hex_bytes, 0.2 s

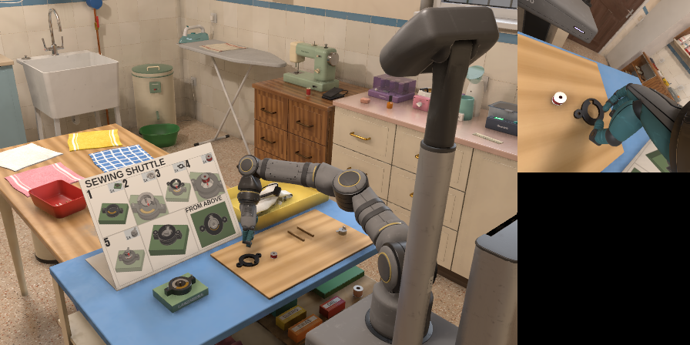R -21 784 1248, 0 100 0, -15 0 -99, 10, tips 14 22 89, 15 53 90, 5 36 61. Base. Camera 833, 0 41 91, 100 0 0

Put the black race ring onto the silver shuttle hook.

8087F287F7F77F97F7EB580680E80D7FE80980C800800800800800800
